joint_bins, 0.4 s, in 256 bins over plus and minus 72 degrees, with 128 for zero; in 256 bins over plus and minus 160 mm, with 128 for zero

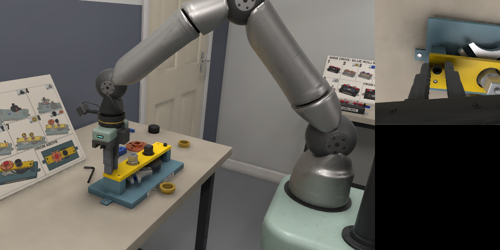R joints -19 35 3 97 -2 48 13, 547 193 949, 0 0 -100, 17 -99 0, 20. Torso joints 545. Camera 52 833 1360, 38 -86 -33, -90 -43 8

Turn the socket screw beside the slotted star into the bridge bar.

128 128 128 128 128 128 128 33 128
